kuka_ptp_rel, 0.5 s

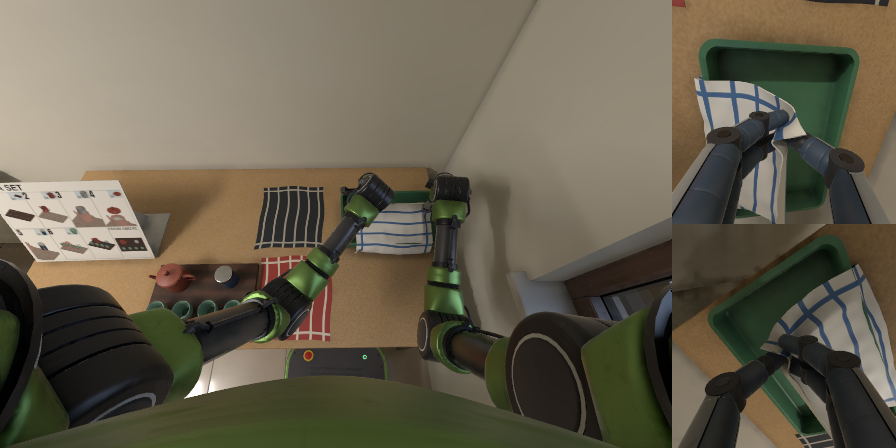R joints 7 7 103 -9 -63 -163, 592 -302 909, 14 1 -99, -92 38 -13, 0, tips 0 -3 146, 12 3 147, -12 4 147. L joints -37 20 85 -30 -66 -140, 585 -86 910, 14 0 -99, 99 0 14, 0, tips 0 3 145, 12 -4 147, -12 -4 147. Torso joints 667. Base. Camera 99 0 1655, 48 1 -88, 2 -100 0

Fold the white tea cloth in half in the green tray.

R: PTP_REL {A1 -0.99, A2 8.27, A3 -15.14, A4 -1.67, A5 6.37, A6 2.55}
L: PTP_REL {A1 3.75, A2 8.11, A3 -16.52, A4 0.26, A5 8.97, A6 0.95}
